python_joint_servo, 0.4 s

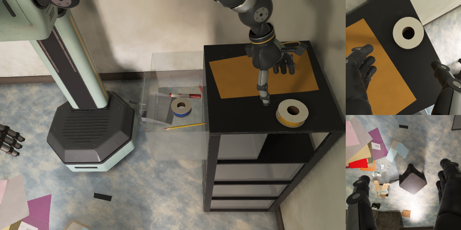R joints 121 -8 -116 71 -71 38 78, 554 78 938, 0 0 -100, 0 100 0, 126, tips 0 -75 145, 23 74 147, 0 74 147, -23 74 147. L joints -15 121 -22 58 -51 28 -136, 394 881 976, 18 37 -91, 84 -53 -5, 107, tips 0 64 145, 23 -62 147, 0 -61 147, -23 -61 147. Torso joints 609. Camera 897 646 1560, -57 -7 -82, -2 100 -8
right.servo_j([2.104, -0.143, -2.028, 1.232, -1.240, 0.670, 1.366])
right.gripper.move(0.126)
right.move_thumb(0.000, -0.075, 0.145)
right.move_index(0.023, 0.074, 0.147)
right.move_middle(0.000, 0.074, 0.147)
right.move_ring(-0.023, 0.074, 0.147)
left.servo_j([-0.263, 2.108, -0.381, 1.016, -0.887, 0.487, -2.376])
left.gripper.move(0.107)
left.move_thumb(0.000, 0.064, 0.145)
left.move_index(0.023, -0.062, 0.147)
left.move_middle(0.000, -0.061, 0.147)
left.move_ring(-0.023, -0.061, 0.147)
torso.move(0.609)

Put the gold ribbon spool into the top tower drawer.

right.servo_j([2.105, -0.141, -2.026, 1.237, -1.241, 0.669, 1.368])
left.servo_j([-0.623, 2.118, -0.242, 0.712, -0.776, 0.620, -2.256])
left.gripper.move(0.108)
left.move_middle(0.000, -0.062, 0.147)
left.move_ring(-0.023, -0.062, 0.147)
